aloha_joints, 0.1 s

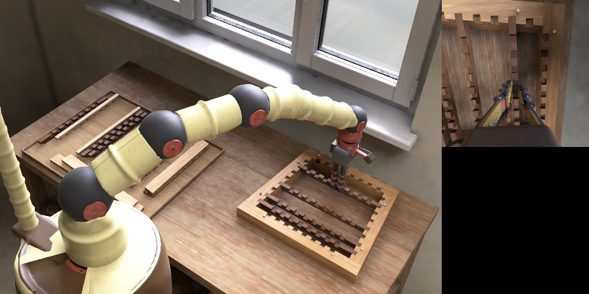R joints 25 64 16 43 0 57 -114, 759 -345 57, 0 0 -100, 100 -3 0, 13. Torso joints 259. Base. Camera -485 -761 1388, 59 43 -68, 58 -81 0
[0.444, 1.115, 0.278, 0.746, 0.004, 0.994, -1.991, 0.10, 0.259, 0.000, 0.000, 0.000]

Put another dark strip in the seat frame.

[0.445, 1.120, 0.280, 0.745, 0.004, 0.988, -1.992, 0.07, 0.259, 0.000, 0.000, 0.000]
